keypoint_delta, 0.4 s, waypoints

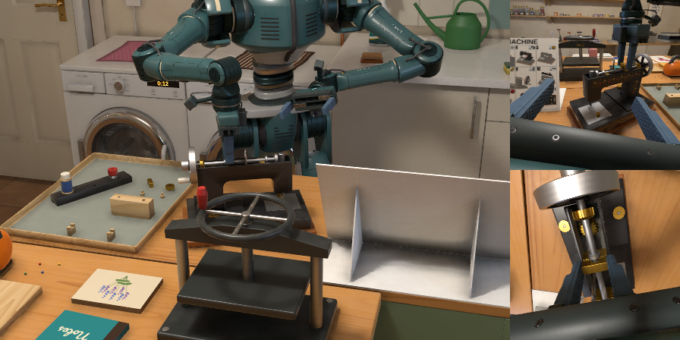R -82 691 1597, 0 100 0, -12 0 99, 33. L 111 659 1799, -37 6 -93, -90 21 38, 110. Base. Camera 888, -1 42 91, 100 3 0

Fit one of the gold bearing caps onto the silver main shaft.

R499505501497500533504499467 L501501499499498501499500501 B500500500
